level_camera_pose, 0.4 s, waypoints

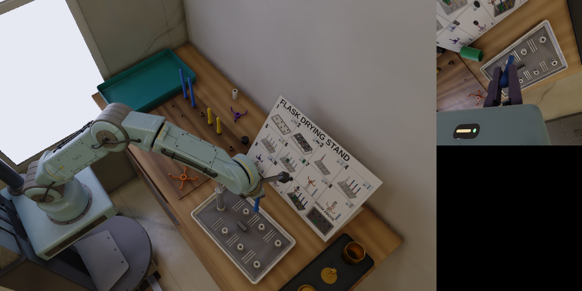R 81 928 418, 35 93 14, 32 2 -95, 11. Base. Camera 1145, -4 84 54, 100 5 0
R520732355535593514532502405011 B500500500

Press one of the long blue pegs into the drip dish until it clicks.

R533735335537592511524502403000 B500501500
